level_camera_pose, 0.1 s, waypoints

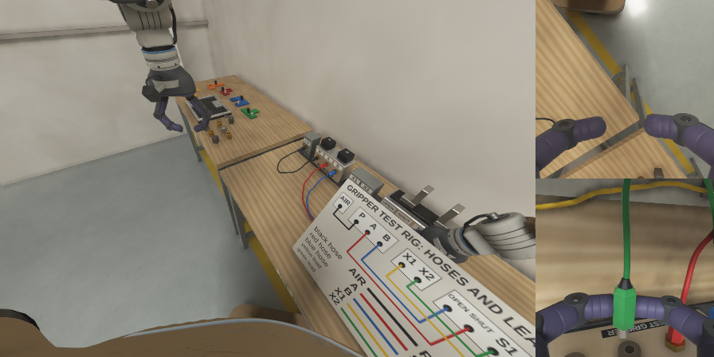R 415 538 211, -15 95 26, -49 -31 81, 8, tips 0 -13 128, 0 12 129. L -201 252 401, 0 100 0, -100 0 4, 28, tips 0 23 130, 0 -22 131. Base. Camera 1454, 0 73 68, 100 0 0
R604635303485595526451469581008t500500500i500500500 L450563350500600500400500504028t500500500i500500500 B500500500

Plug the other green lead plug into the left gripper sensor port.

R608639309485595527451469582000t500517488i500473480 L450563350501600500400501503028i500501500
